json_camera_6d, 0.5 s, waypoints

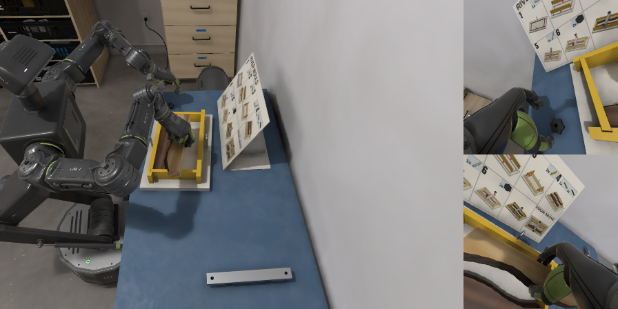R -192 -47 1087, -15 67 73, 98 18 3, 40, tips 16 18 124, 24 71 126, 6 73 125, -10 43 56, -22 42 51. L -285 -275 1336, -4 64 77, -88 34 -34, 60, tips 15 -10 124, 24 -84 125, 6 -84 125, -10 -40 66, -21 -39 59. Base. Camera 946, 4 -64 -77
{"right": {"position": [-0.192, -0.047, 1.087], "rotation": [0.111, -0.719, 0.686, 0.983, 0.180, 0.030], "gripper": 0.040, "thumb": [0.016, 0.018, 0.124], "index": [0.024, 0.071, 0.126], "middle": [0.006, 0.073, 0.125], "ring": [-0.010, 0.043, 0.056], "little": [-0.022, 0.042, 0.051]}, "left": {"position": [-0.285, -0.275, 1.336], "rotation": [0.479, 0.689, -0.545, -0.877, 0.343, -0.336], "gripper": 0.060, "thumb": [0.015, -0.010, 0.124], "index": [0.024, -0.084, 0.125], "middle": [0.006, -0.084, 0.125], "ring": [-0.010, -0.040, 0.066], "little": [-0.021, -0.039, 0.059]}, "base": [0.000, 0.000, 0.000]}

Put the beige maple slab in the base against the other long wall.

{"right": {"position": [-0.192, -0.087, 1.133], "rotation": [0.110, -0.723, 0.682, 0.984, 0.178, 0.030], "gripper": 0.025, "thumb": [0.017, 0.047, 0.116], "index": [0.022, 0.055, 0.121], "middle": [0.006, 0.061, 0.122], "ring": [-0.010, 0.043, 0.056], "little": [-0.022, 0.042, 0.050]}, "left": {"position": [-0.285, -0.276, 1.336], "rotation": [0.478, 0.688, -0.546, -0.877, 0.343, -0.336], "gripper": 0.059, "thumb": [0.015, -0.010, 0.124], "index": [0.023, -0.085, 0.125], "middle": [0.006, -0.084, 0.126], "ring": [-0.010, -0.040, 0.066], "little": [-0.021, -0.039, 0.058]}, "base": [0.000, 0.000, 0.000]}
